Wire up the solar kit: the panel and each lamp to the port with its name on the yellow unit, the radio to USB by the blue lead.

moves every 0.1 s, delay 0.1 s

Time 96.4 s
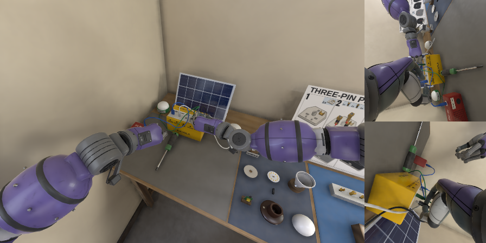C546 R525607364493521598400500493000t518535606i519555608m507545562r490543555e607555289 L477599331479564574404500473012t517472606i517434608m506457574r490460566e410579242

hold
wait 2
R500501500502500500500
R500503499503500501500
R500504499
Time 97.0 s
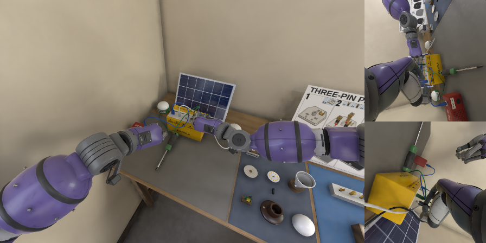C546 R525607364493518598400500493000t518536606i519555608m507545562r490543555e607556289 L477599331479564574404500473012t517472606i517434608m506457574r490460566e410579242

R500503499501500500500
R500503500
R500504500
R500504500
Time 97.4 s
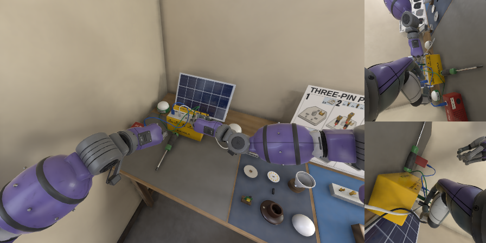C546 R524608364493517598400500493000t518535606i519555608m507545562r490543555e607557289 L477599331479564574404500473012t517472606i517434608m506457574r490460566e410579242

R500504500
hold
Rt502507497i502492495r500500501
Rt502509496i502490494
Rt502511495i502489493
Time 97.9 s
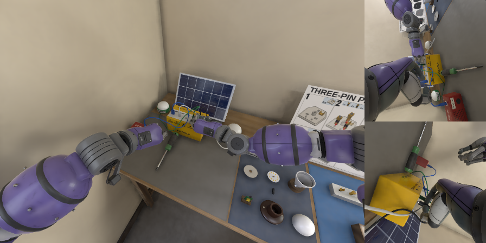C546 R524609364493517598400500493000t518535606i519555608m507545562r490543555e606557289 L477599331479564574404500473012t517472606i517434608m506457574r490460566e410579242

Rt503514493i503486491
R500502500t503516491i503484489
hold
R500504499t503517491i503483489
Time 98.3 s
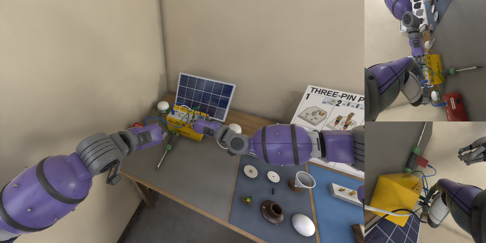C546 R525609364493517598400500493000t518536606i519555608m507545562r490543556e606557289 L477599331479564574404500473012t517472606i517434608m506457574r490460566e410579242

R500506499
R499508499
R500510499
R500511499
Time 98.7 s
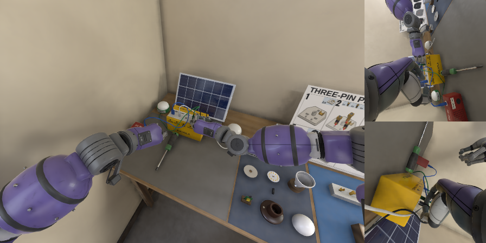C546 R524610365493517598400500493000t517536606i519555608m507545562r490543556e606558289 L477599331479564574404500473012t517472606i517434608m506457574r490460566e410579242

R501511499
hold
hold
R500505499
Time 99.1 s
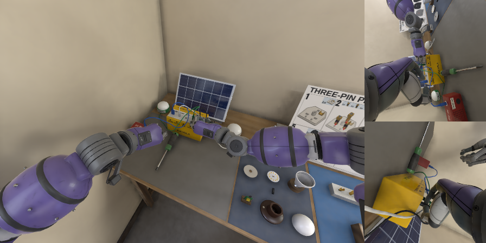C546 R524611365493517598400499493000t516536606i519555608m507545562r490543556e605559289 L477599331479564574404500473012t517472606i517434608m506457574r490460566e410579242

R500503499
hold
hold
hold
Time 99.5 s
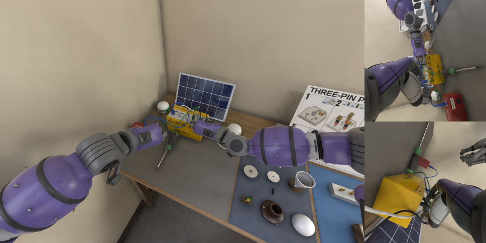C546 R524611364493517598400500493000t516536606i519555608m507545562r490543556e606559289 L477599331479564574404500473012t517472606i517434608m506457574r490460566e410579242

R500502500t503509496i502491494
R500501500t499500500i500499500
R500500500t500499500i500501500
R500500500t499498500i498502500
R500498500t500498500i499502499
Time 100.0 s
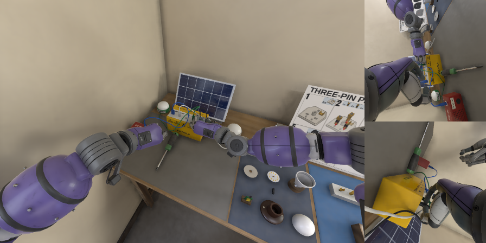C546 R524611364493518598400500493001t516535606i520556609m507545562r490543556e606558289 L477599331479564574404500473012t517472606i517434608m506457574r490460566e410579242

R500497498t500497501i499502500
R501496493t500491501i498510499m500499504r500498504e503494500
R501496486t500493500m500498507r500497506
R503493476498500500500t501497499m500499508r500497507
